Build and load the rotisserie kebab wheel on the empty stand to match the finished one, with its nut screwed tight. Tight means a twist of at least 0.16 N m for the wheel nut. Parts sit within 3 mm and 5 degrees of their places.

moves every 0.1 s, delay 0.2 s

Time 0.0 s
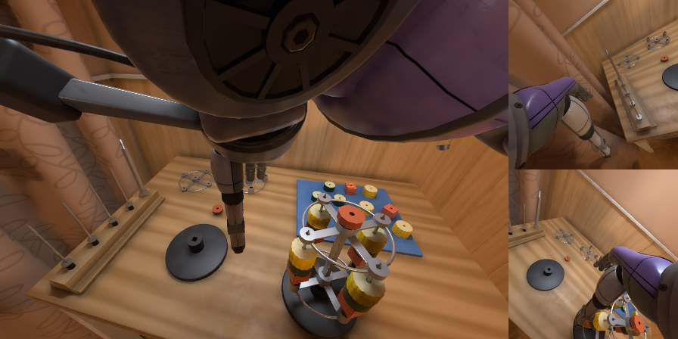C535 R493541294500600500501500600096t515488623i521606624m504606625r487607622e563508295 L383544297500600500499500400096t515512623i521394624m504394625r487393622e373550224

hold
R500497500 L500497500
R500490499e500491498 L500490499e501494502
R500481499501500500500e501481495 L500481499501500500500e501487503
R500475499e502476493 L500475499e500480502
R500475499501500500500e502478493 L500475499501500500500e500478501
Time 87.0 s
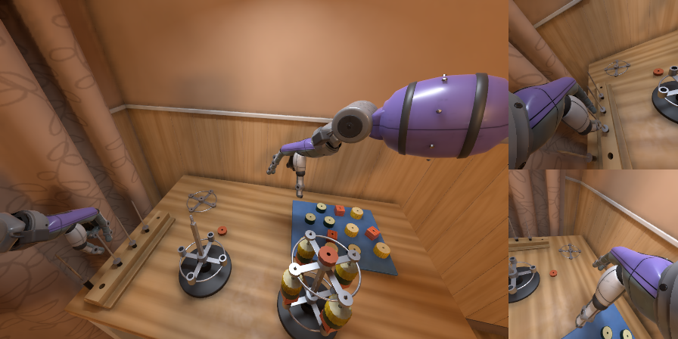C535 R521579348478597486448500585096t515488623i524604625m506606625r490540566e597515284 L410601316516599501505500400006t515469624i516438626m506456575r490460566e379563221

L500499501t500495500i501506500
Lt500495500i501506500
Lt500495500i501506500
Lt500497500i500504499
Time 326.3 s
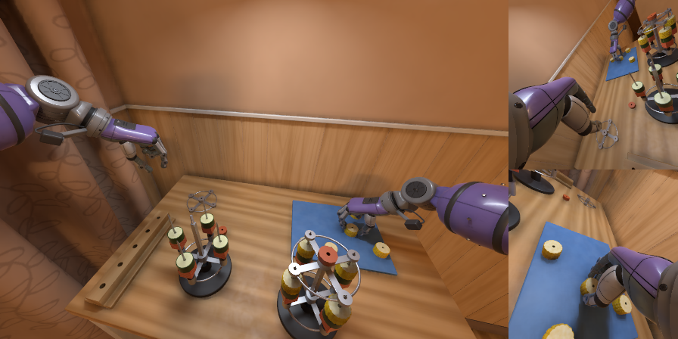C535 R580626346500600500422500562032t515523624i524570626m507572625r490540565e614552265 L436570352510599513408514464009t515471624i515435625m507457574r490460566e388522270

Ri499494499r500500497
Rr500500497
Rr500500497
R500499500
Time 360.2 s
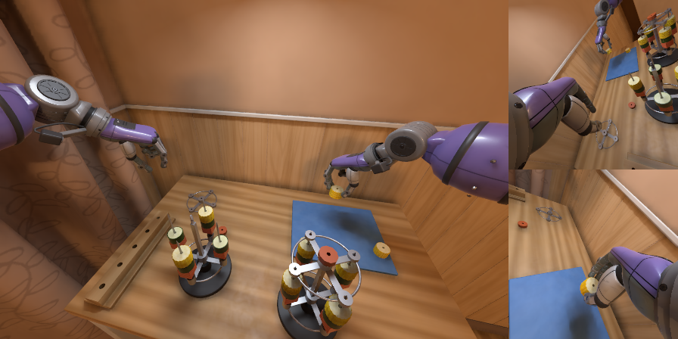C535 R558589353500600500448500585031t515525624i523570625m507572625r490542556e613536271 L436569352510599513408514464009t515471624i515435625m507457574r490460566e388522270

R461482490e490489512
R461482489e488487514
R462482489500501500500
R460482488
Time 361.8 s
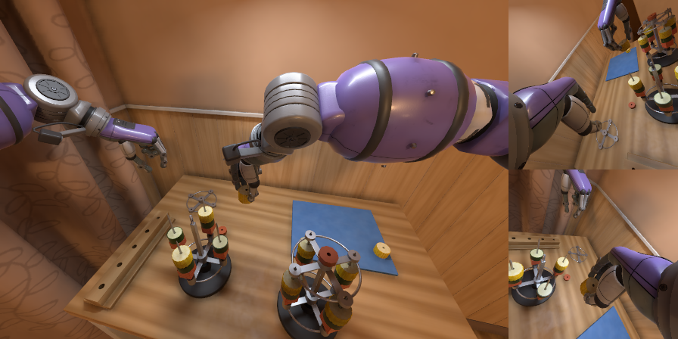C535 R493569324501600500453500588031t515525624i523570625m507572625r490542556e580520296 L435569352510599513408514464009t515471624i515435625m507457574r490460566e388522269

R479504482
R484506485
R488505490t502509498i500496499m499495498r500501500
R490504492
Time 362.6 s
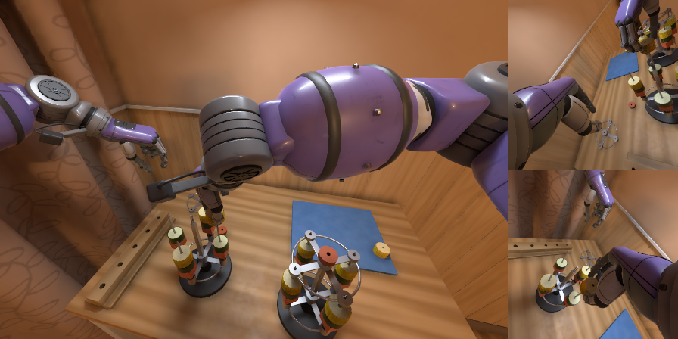C535 R480572314501600500453500588030t516525624i524570625m506571625r490543556e567519300 L436569352510599513408514464009t515471624i515435625m507457574r490460566e388522270

Rt500509499
R501500500
R502501500
hold
R500502500
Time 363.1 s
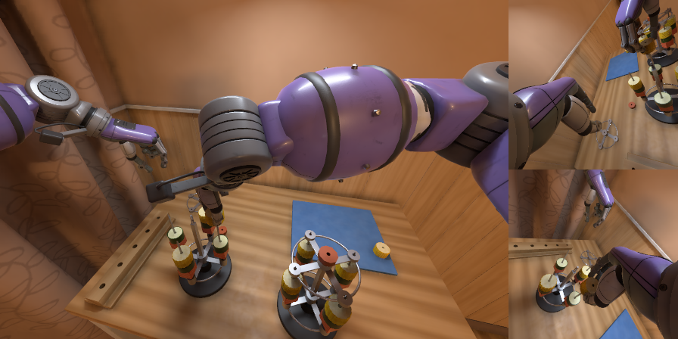C535 R480572314500600500453500588030t516525624i524570625m506571625r490543556e568519300 L435569352510599513408514464009t515471624i515435625m507457574r490460566e388522270

R500502500
R500503500t499509498m501496499
R500503500
R500504500
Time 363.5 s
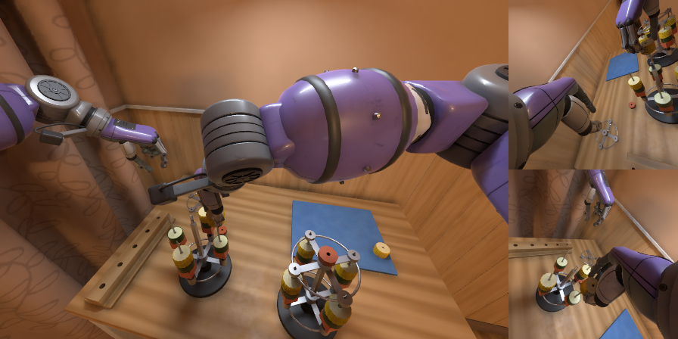C535 R481573314500600500453500588030t516525625i524570625m506571625r490543556e568520300 L435569352510599513408514464009t515471624i515435625m507457574r490460566e388522270

R500504500
R500504500
R500505500
R500506500
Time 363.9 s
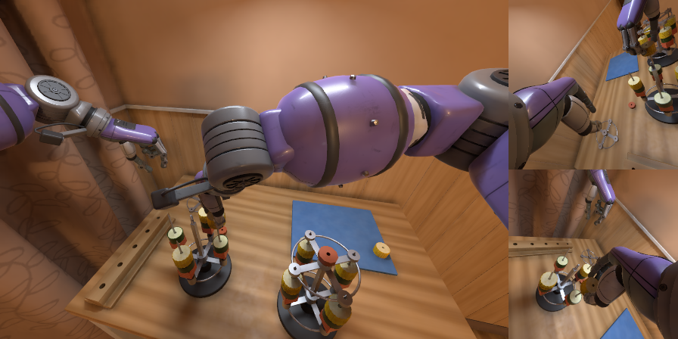C535 R481575314501600500453500588030t515525624i524570625m507571625r490543556e568521300 L435569352510599513408514464009t515471624i515435625m507457574r490460566e388522270

R500506500
R501506500
R501506500
R500505500
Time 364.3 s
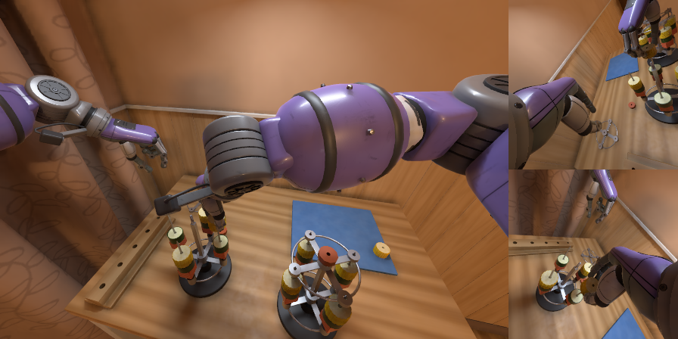C535 R481577314501600500453500588030t515525624i524570625m507571625r490543556e568523301 L436569352510599513408514464009t515471624i515435625m507457574r490460566e388522270

R500505500
R500505500
R500505500
R500505500
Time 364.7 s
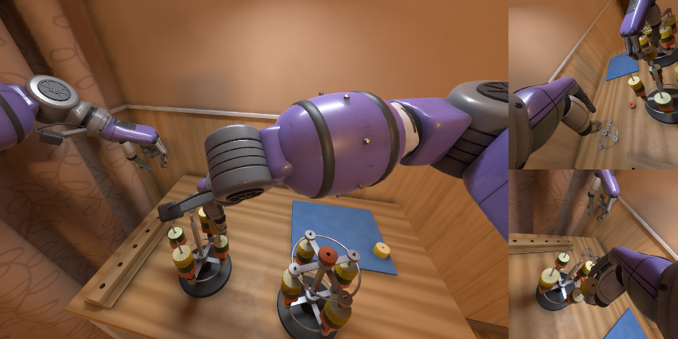C535 R481580314501600500453500588030t515525624i524570625m507571625r490543556e568524301 L435569352510599513408514464009t515471624i515435625m507457574r490460566e388522270

R500505500t501509498e499500500
R500505500e499500500
R500506500e499502501
R500506500
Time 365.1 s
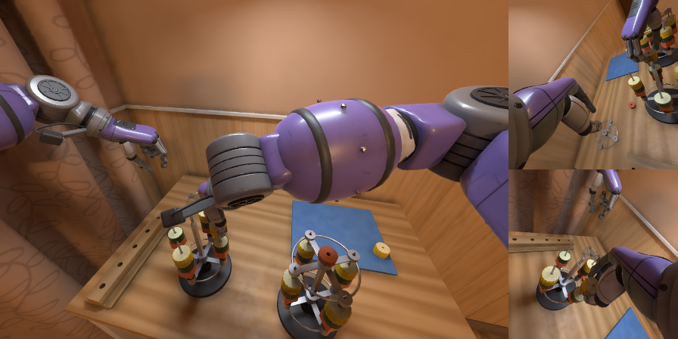C535 R481582314500600500453500588030t515525624i524570625m507571625r490543556e568525301 L436569352510599513408514464009t515471624i515435625m507457574r490460566e388522270

R500505500
R499505500
R499506500
R500505501
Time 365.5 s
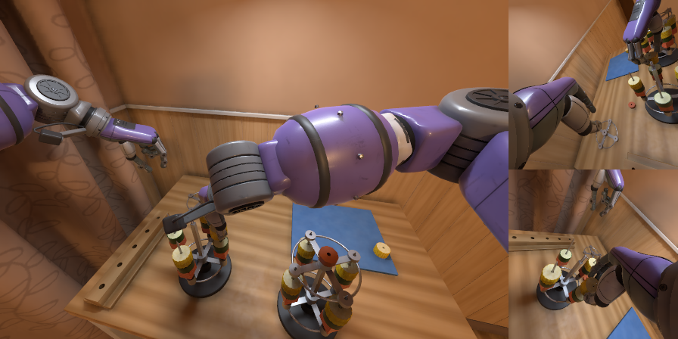C535 R481584314501600500453500588030t515525624i524570625m507571625r490543556e567525301 L436569352510599513408514464009t515471624i515435625m507457574r490460566e388522269

R501505501
R501506500
R500506500
R500506500
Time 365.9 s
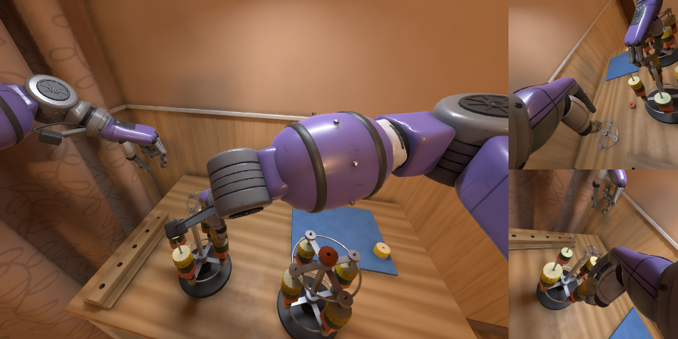C535 R481586314501600500453500588030t515525624i524570625m507571625r490543556e567528302 L436569352510599513408514464009t515471624i515435625m507457574r490460566e388522269

R500506500
R500505500
R500504500t502509498
hold
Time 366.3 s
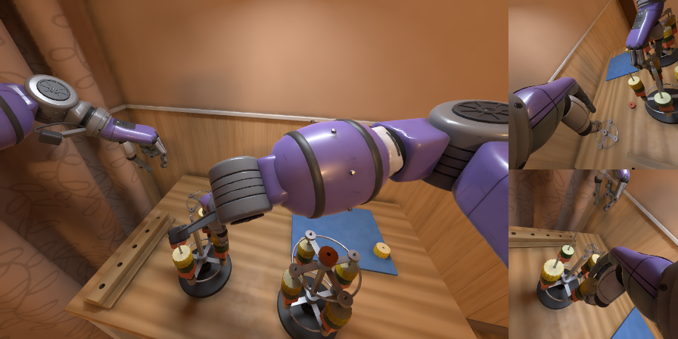C535 R481589314501600500453501588030t515525624i524570625m507571625r490543556e567529302 L436569352510599513408514464009t515471624i515435625m507457574r490460566e388522269

hold
hold
Rt500505499i499498500m500498500
Rt499500500i500499500m500499500
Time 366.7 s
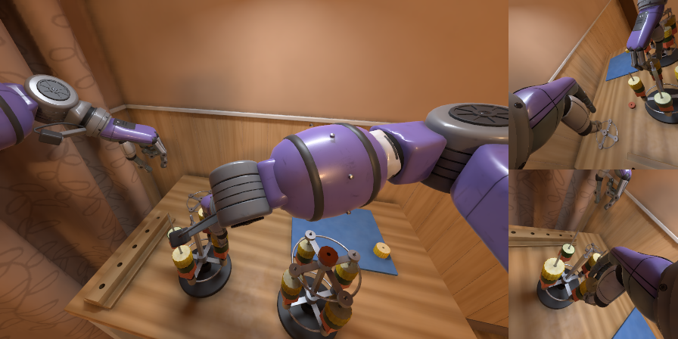C535 R481590314500600500453500588030t516525624i524570625m507571625r490543556e567530302 L436569352510599513408514464009t515471624i515435625m507457574r490460566e388522269

Rt500499500i500501500m500501500
Rt500498500i500502500m500502500
Rt500498500i500503500m500503500
Rt500498500i500503500m500503500
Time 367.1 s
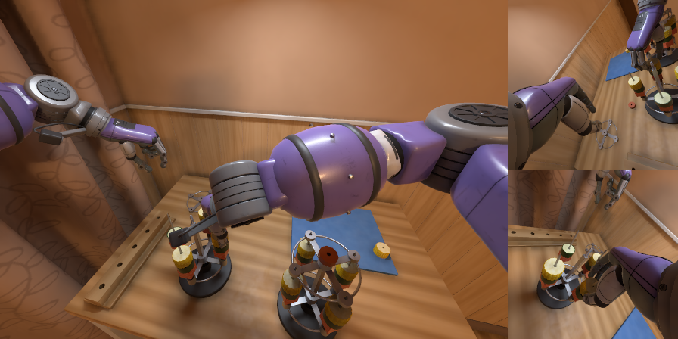C535 R481590314501600500453500588034t516523625i524572625m507573625r490543556e567530302 L436569352510599513408514464009t515471624i515435625m507457574r490460566e388522269

Rt500493500i500506500m500506500r500499504
Rm500504500r500499505
Rr500499505
Rr500499505
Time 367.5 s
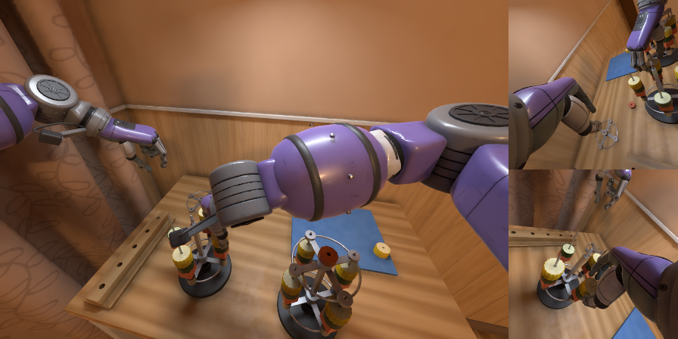C535 R481590314500600500453500588046t516517625i524577625m507579625r490542559e567530302 L436569352510599513408514464009t515471624i515435625m507457574r490460566e388522269

Rr500499505
Rr500499504
hold
Rt499499500
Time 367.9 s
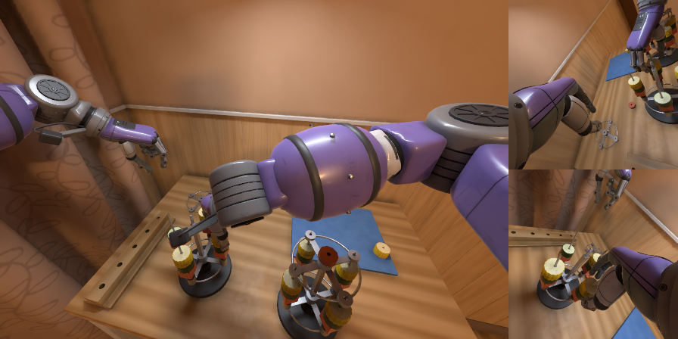C535 R481590314501600500453500588048t516515625i524578625m507579625r490541565e567530302 L436569352510599513408514464009t515471624i515435625m507457574r490460566e388522269

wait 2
R501495500i500501500m500501500
R501490500
R500484500
R499479500e500485498
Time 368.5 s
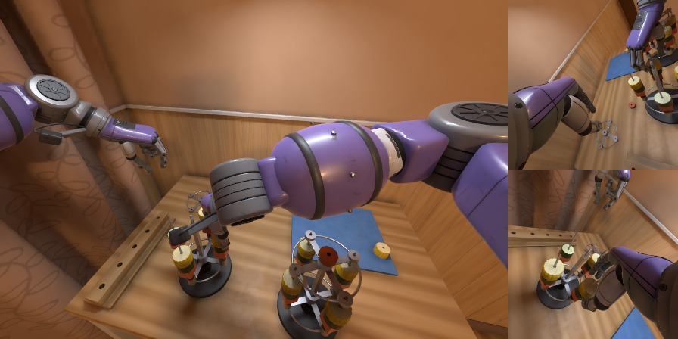C535 R481588314501600500453500588049t515515625i524579625m507579625r490540566e568529302 L436569352510599513408514464009t515471624i515435625m507457574r490460566e388522269

R500474499e501481497
R501470500e503481496
R507470505e509484494
R514472511500499500500e517487492
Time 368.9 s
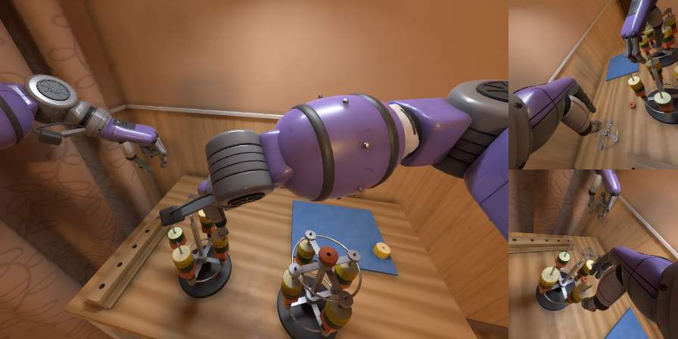C535 R481577314500600500453500588049t515515625i524579625m507580625r490540566e568521300 L435569352510599513408514464009t515471624i515435625m507457574r490460566e388522269

R524485519500498500500e527497490
R532496526500497500500e534506488
R535501528500496500500e535509487
R536502528500496500500e532509486
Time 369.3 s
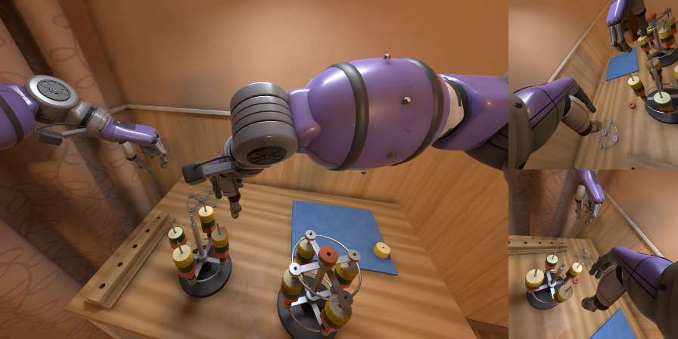C535 R491569322500600500451500587049t515515625i524579625m507580625r490540566e579519296 L436569352510599513408514464009t515471624i515435625m507457574r490460566e389522269

R535502527500497500500e529509486
R535502525500497500500e526508486
R538506521500497500500e526509484
R540508516500497500500
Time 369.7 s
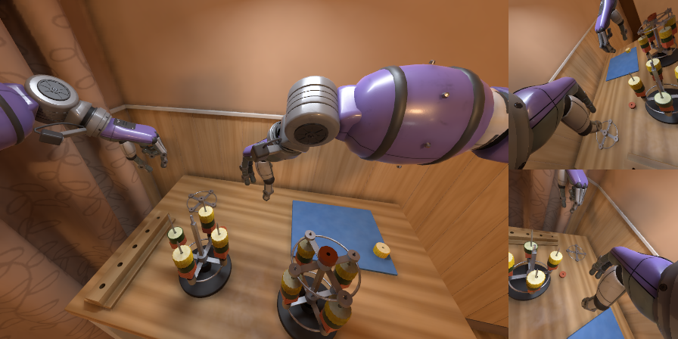C535 R507571334500600500446500584049t515515625i524579625m507580625r490540566e592524290 L435570352510599513408514464009t515471624i515435625m507457574r490460566e388522270

R540510509500498500500
R541515503500498500500
R541514498500498500500
R541514495500498500500
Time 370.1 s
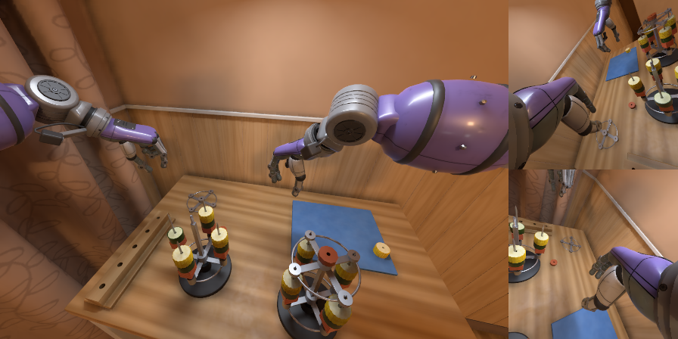C535 R524575338500600500443500582049t515515625i524579625m507580625r490540566e604529281 L436570352510599513408514464009t515471624i515435625m507457574r490460566e388522270

R540514494500498500500
R540514493500498500500e521505471
R539514493
R540514493500498500500
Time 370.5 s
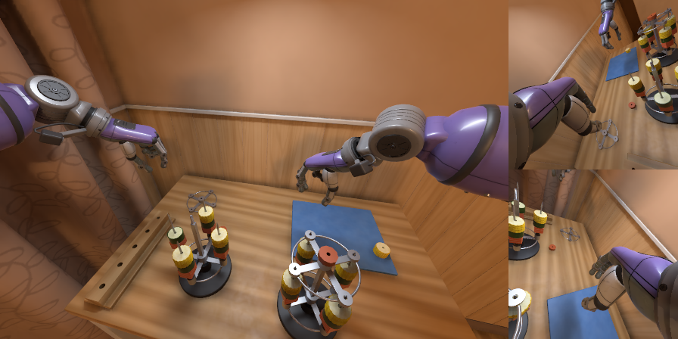C535 R543582335500600500440500580049t515515625i524579625m507580625r490540566e615533268 L436569352510599513408514464009t515471624i515435625m507457574r490460566e388522270

R540514494
R541514494499498499500
R541514494499498499500
R541514495500498500500
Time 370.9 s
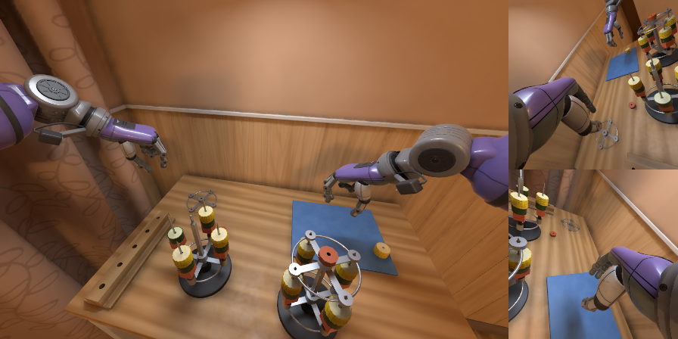C535 R560588332500600500438500578049t515515625i524579625m507580625r490540566e621536255 L436569352510599513408514464009t515471624i515435625m507457574r490460566e388522269

R541514495500498500500
R542514494500498500500
R541515495500498500500
R540517496
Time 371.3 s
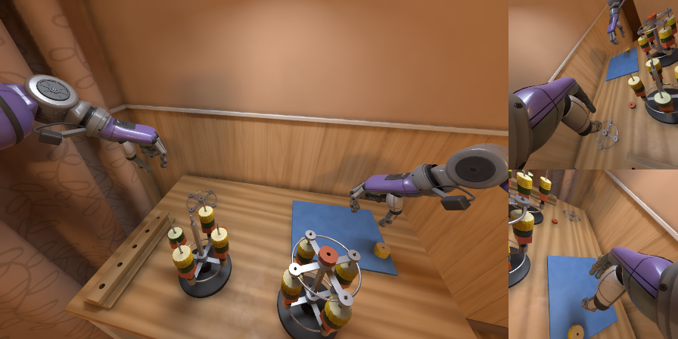C535 R579594330500600500435500576049t515515625i524579625m507580625r490540566e624538245 L436569352510599513408514464009t515471624i515435625m507457574r490460566e388522269

R534522496500499500500
R526527496
R515529498500499499500
R506528499
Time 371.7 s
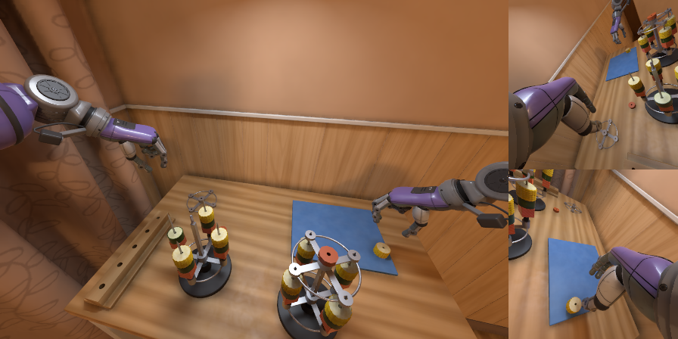C535 R593603328499600500434500575049t515515625i524579625m507580625r490540566e625539241 L436569352510599513408514464009t515471624i515435625m507457574r490460566e388522269

R501524500
R499520500
R499515500
R500511499
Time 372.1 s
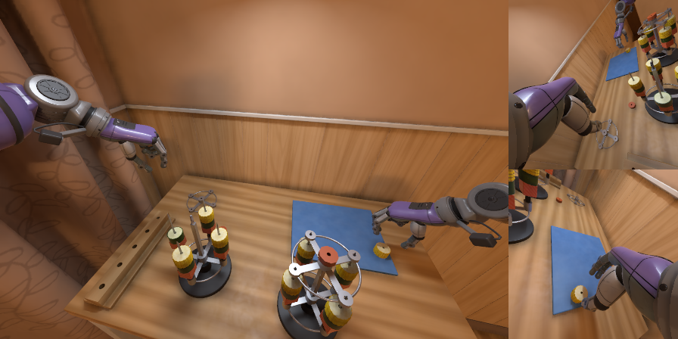C535 R595614328500600500434500575049t515515625i524579625m507580625r490540566e625541243 L435569352510599513408514464009t515471624i515435625m507457574r490460566e388522269

R500506499
hold
hold
R500508500e499498504
